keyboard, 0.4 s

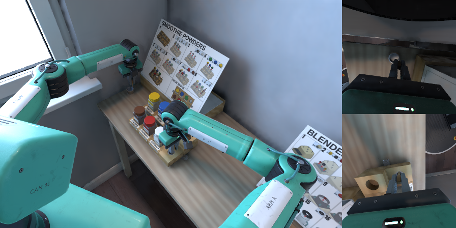R 25 746 474, 0 100 0, -77 0 -64, 13. L -192 757 890, -7 99 10, 82 0 58, 8. Base. Camera 1624, 2 75 66, 100 -2 0

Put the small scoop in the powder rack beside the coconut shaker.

R> d1 r3 z21 L> x2
